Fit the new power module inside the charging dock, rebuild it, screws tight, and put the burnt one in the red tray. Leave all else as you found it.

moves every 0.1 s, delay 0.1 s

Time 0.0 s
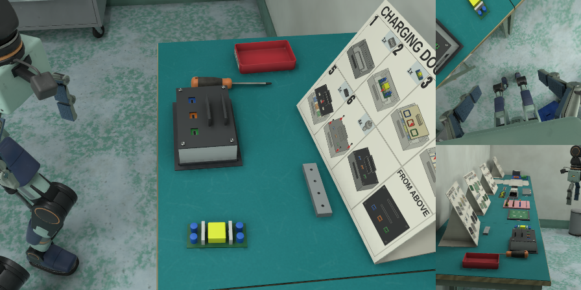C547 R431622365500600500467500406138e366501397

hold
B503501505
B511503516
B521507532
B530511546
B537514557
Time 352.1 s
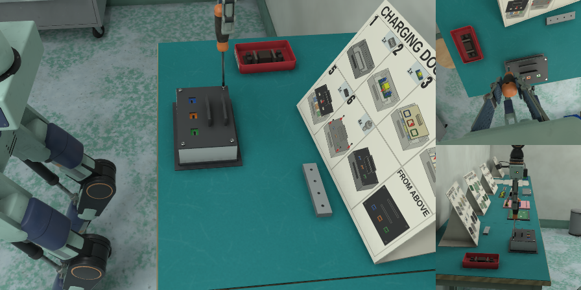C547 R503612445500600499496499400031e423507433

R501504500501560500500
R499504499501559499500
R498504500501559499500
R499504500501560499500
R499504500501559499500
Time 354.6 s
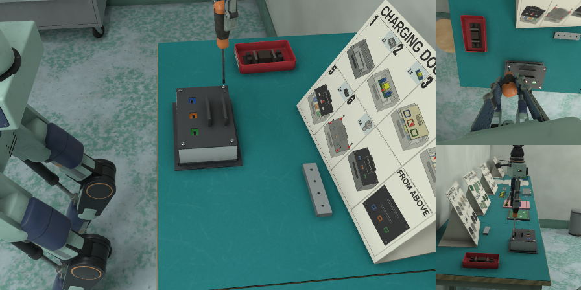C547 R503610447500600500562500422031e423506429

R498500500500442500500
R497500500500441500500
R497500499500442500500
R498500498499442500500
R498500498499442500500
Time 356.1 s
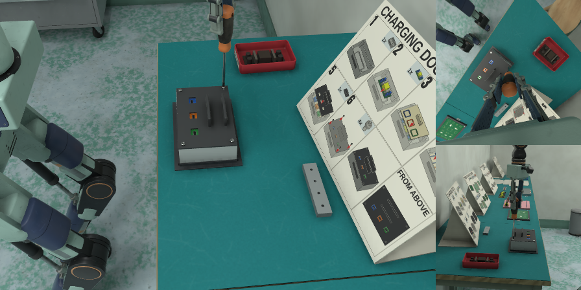C547 R501612445500600500549500587031e424506421

R501504502501547500500
R501504502501557500500
R501504503501559500500
R501504502501559500500
R502504502501558500500
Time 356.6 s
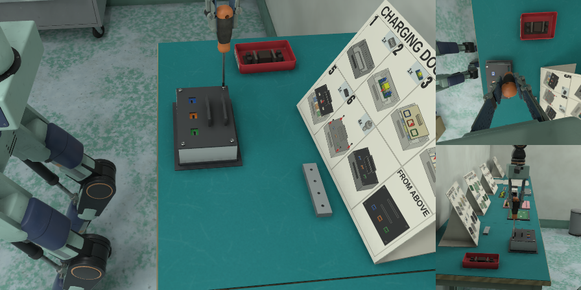C547 R501612446501600499599499515030e423506426

R502504501501560500500
R502504501501560500500
R501504500502560500500
R501504500502559500500
R501504500501558500500e499501512
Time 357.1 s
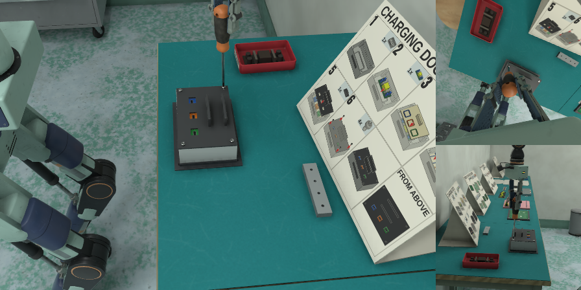C547 R503612446500600499557499418031e423507430

R501504500501559500500
R500504500501559499500
R500504499502559499500
R500504499502559499500
R500504500502559500500
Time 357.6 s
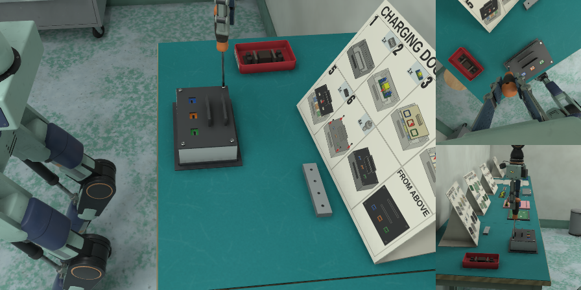C547 R503612445500600499452499412030e422507436

R499504500501558500500
R499504501501559499500
R498504501501559499500
R498504501501560499500
R498504501501559499500
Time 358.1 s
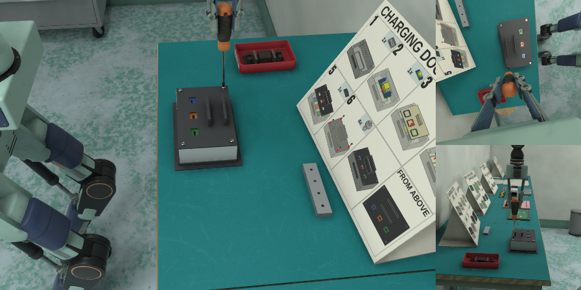C547 R502612444500600499400500503031e421508441

R498503501501555499500
R499499501501535500500
R500494501501509500500
R501493501501478500500
R502496500500454500500
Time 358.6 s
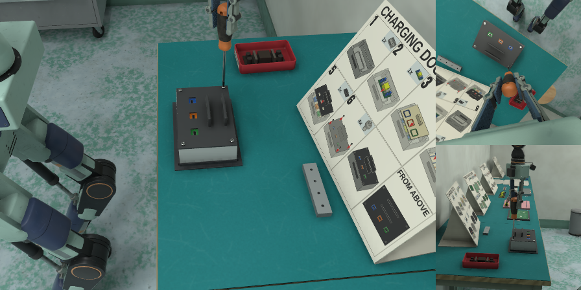C547 R502611444500600500417500555031e420507442

R502499500500445500500
R502500501500443500500
R502499501500443500500
R502500501500443500500
R501500501500442500500
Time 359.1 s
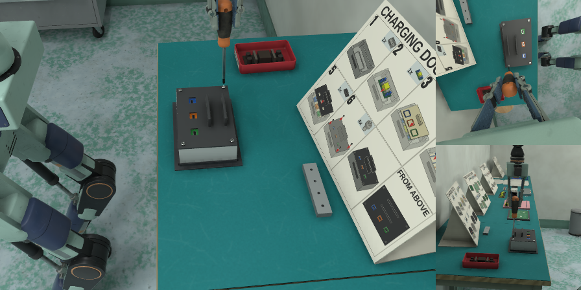C547 R503610445500600500411500455031e421507437

R500500501500442500500
R500500502500442500500
R501500502499443500500
R500499502499443500500
R499500502500443500500
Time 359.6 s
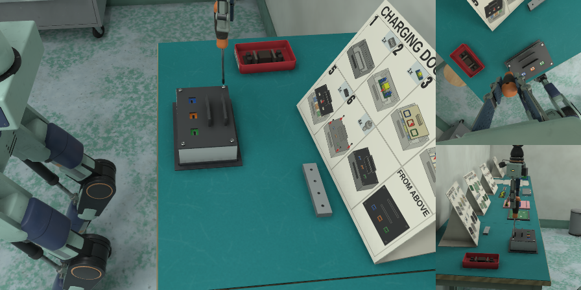C547 R503610446500600500500500400031e422506432

R498500501500442500500
R499500501500442500500
R498500501500442501500
R498501501499443501500
R498500500499442500500
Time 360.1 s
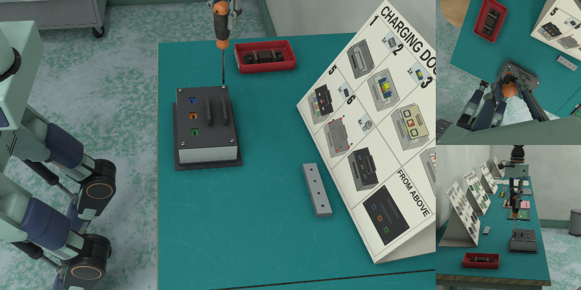C547 R502610446500600500590500455031e423506428

R498500499500442500500e498499495
R498500498500442500500
R498500499500442500500
R498500498500442500500
R499501498499446501500
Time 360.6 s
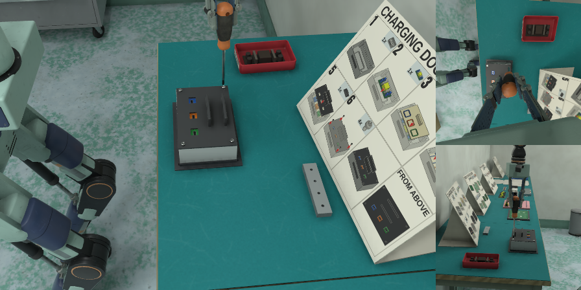C547 R501610446501600500580499560031e422506424

R500505499499466500500
R500509500500488500500
R499506500
hold
R500504500
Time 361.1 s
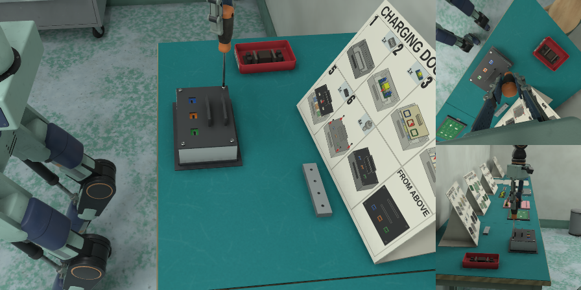C547 R501612446501600500549500587031e423506422

hold
R500504500500505500500
R500504501501525500500
R501504501501547500500
R501504502501556500500
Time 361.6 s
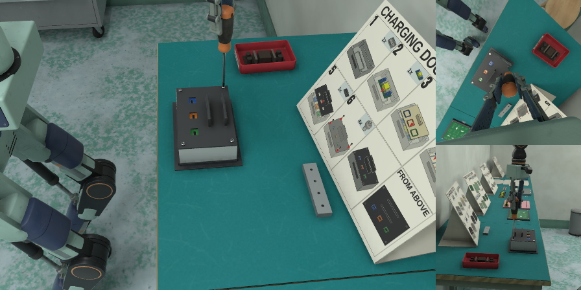C547 R501612446501600500569499572030e423506424

R501504502501558500500
R502504502501560500500
R502504502501559500500
R502504501501559500500
R502504500501559500500
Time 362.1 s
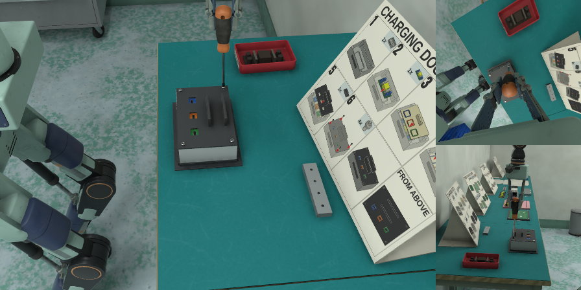C547 R502612446501600499596499471031e423506429

R502504500501559500500
R501504500501559500500
R500504500501559499500
R500504499501559499500
R501504499502560500500
